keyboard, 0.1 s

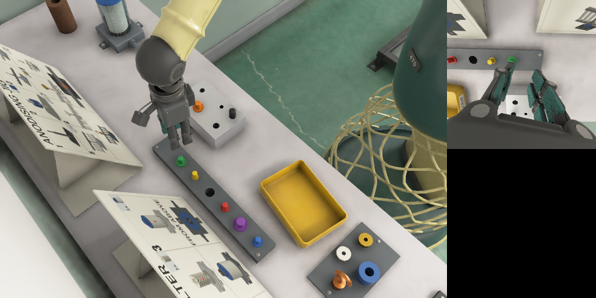R -116 761 490, 0 100 1, -44 0 90, 36. Camera 868, -1 86 51, 100 1 0

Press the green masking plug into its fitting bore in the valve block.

> a2 f6 s10
